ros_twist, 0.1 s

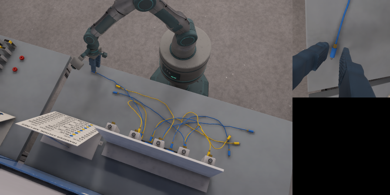R 497 -352 54, 34 6 -94, 93 16 34, 26. Base. Camera 866 412 1437, -27 -26 -93, -60 80 -5

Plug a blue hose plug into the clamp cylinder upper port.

twist: {linear: {x: 0.015, y: -0.007, z: -0.052}, angular: {x: 0.00, y: 0.00, z: 0.00}}
gripper: {position: 0.026}
cmd_vel: {linear: {x: 0.000, y: 0.000}, angular: {z: 0.00}}
